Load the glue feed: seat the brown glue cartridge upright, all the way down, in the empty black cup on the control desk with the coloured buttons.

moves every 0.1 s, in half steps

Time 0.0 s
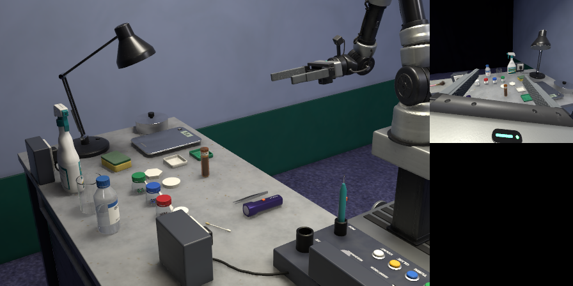C523 R549609634407507465467519592128e631522631

hold
R490504498501500498500
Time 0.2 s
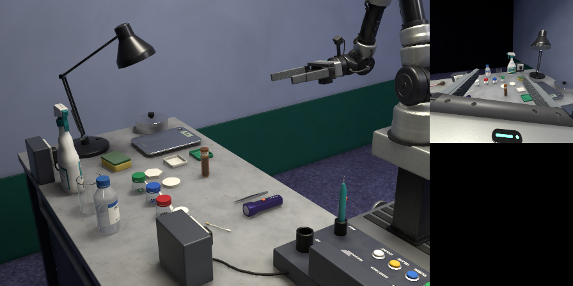C523 R549609634407507465467519592128e631522631

R475510493502500496500
R450518485503502493500
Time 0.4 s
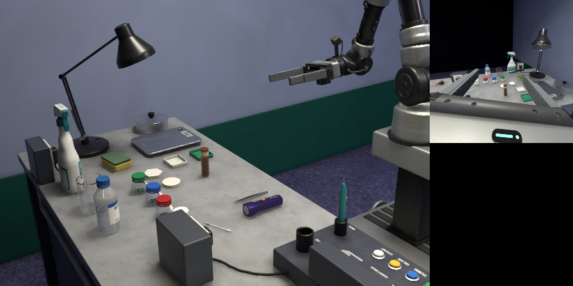C523 R547610634407508465467519592128e630522630

R429528478507502488500
R410538472511504481500
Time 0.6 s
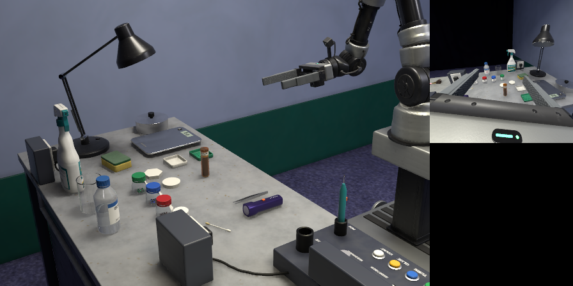C523 R542612632407511466468519593128e628523630

R397548471516504474495
R392556468518506469500
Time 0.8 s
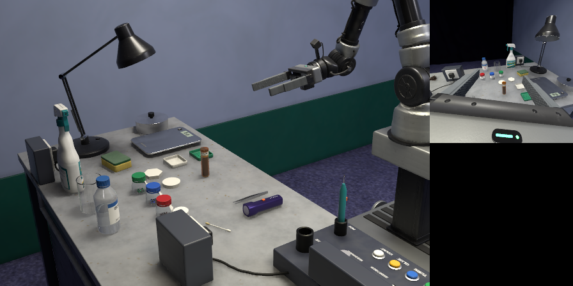C523 R533616630408519467470517594125e624522627

R394562469520508465488
R397566471521508461500
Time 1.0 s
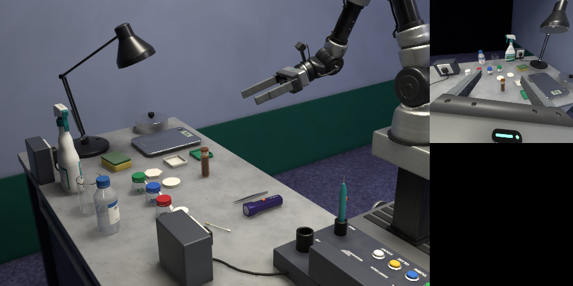C523 R521623626410533471474514596113e621522625

R403568473524508460487
R408572475524508460500
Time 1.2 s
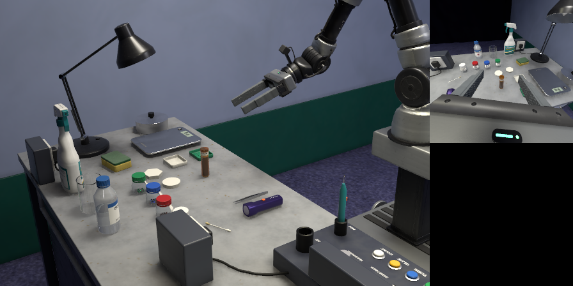C523 R512629624414545475477510597100e617522622

R411576474524508460500e447516492
R416580477520508463500
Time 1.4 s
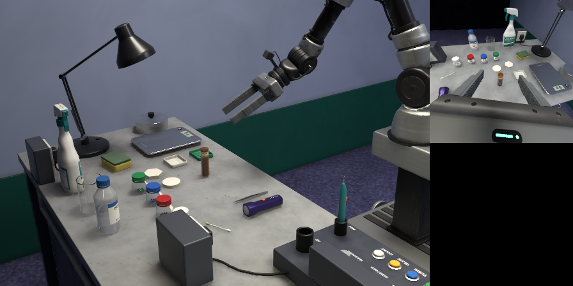C523 R505635621420556480480506598100e612523621

R423580477519506467500
R434574480516506474500
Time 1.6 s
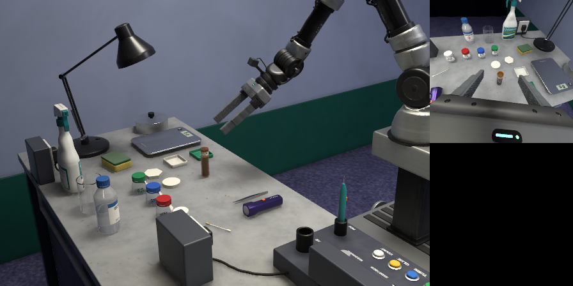C523 R498642619425564485482503598100e606526622

R445566485510504482500
R461550490507502490500
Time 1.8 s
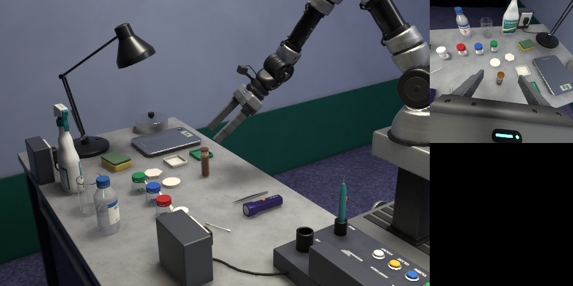C523 R493648618428568487483501599100e600529621

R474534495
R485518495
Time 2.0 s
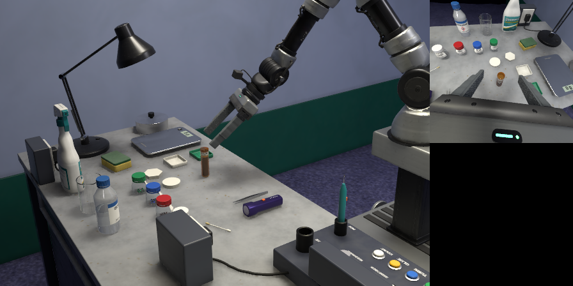C523 R491651617429569488483500599100e596531621

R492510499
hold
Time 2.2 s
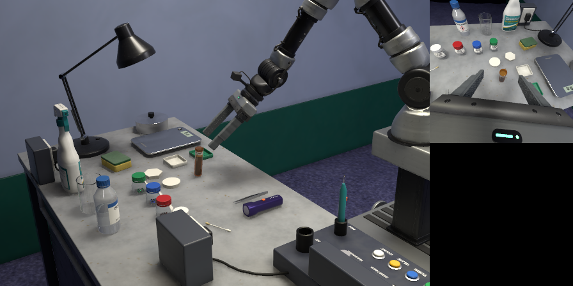C523 R491652617429569488483500599100e595532621

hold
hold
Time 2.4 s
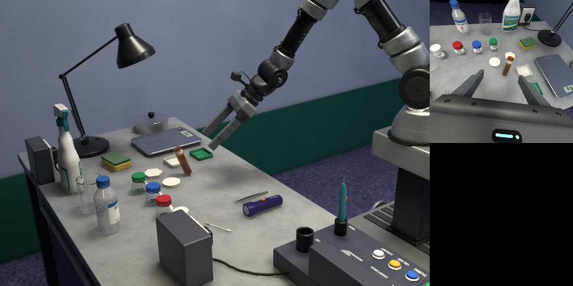C523 R491652617429569488483500599100e594532621

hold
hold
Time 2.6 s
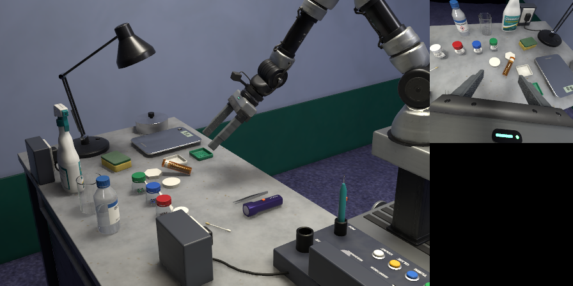C523 R491652617429569488483500599100e594532621

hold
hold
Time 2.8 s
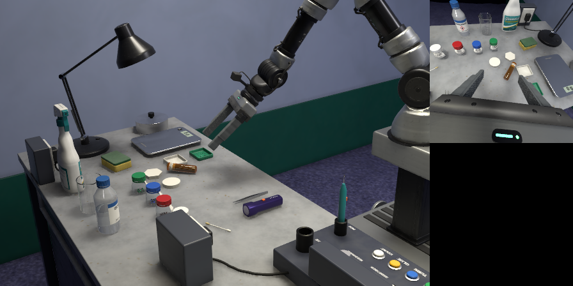C523 R491652617429569488483500599100e594532621

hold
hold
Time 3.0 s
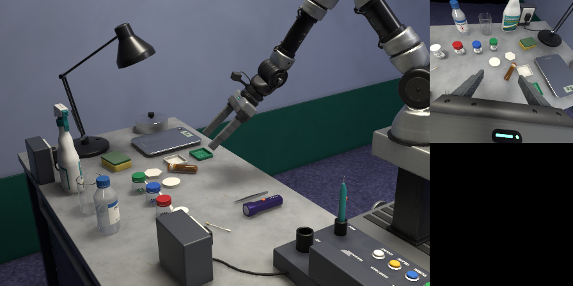C523 R491652617429569488483500599100e594532620

R485504504499504493500
R471510507498508484496
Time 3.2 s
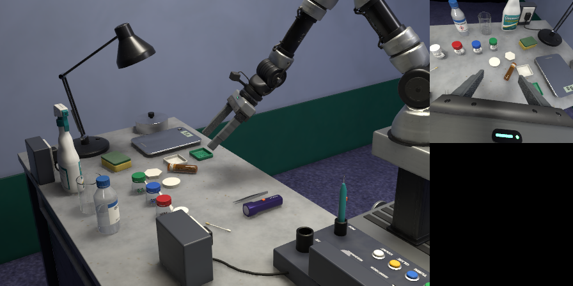C523 R490652617430570488484500599100e594533621

R458518512498512475500
R453518517500516470486
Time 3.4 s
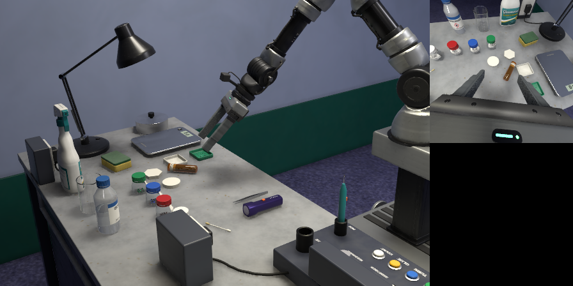C523 R486654618436576491488502599086e593536626

R454516521500520465500
R459514519500520461485
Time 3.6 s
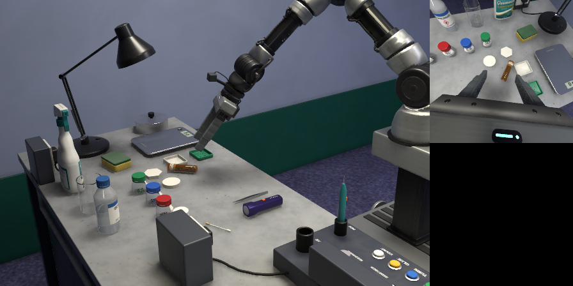C523 R482655620442581494493502600082e591542635

R467520516497520457500
R471524511497520457486
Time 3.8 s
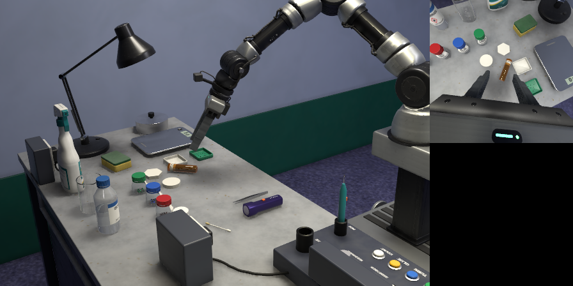C523 R478657622455589497501504600057e587549640

R474528509497520457500
R474528509499520458493
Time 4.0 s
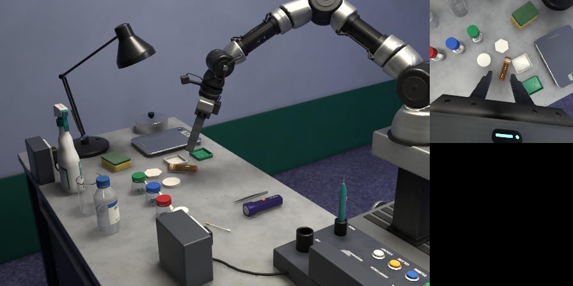C523 R476659622464593498506504600053e580555640

R476532509499520458500
R476534509500520459500
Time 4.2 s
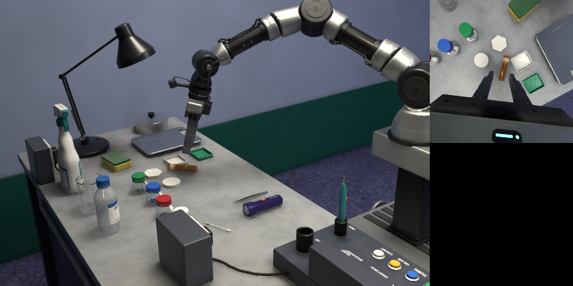C523 R474662624479598500514503599046e573563637

R477536508501518463500
R480532506499514471500
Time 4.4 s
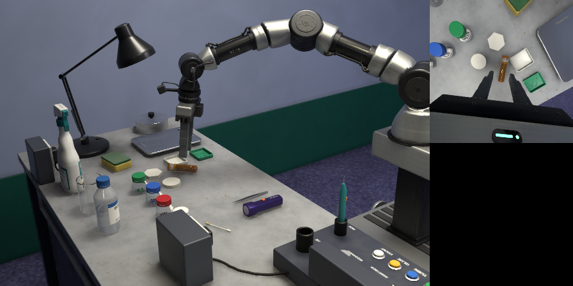C523 R472665624490600500520502598046e566572632

R484526506501508483500
R489520506501504492500
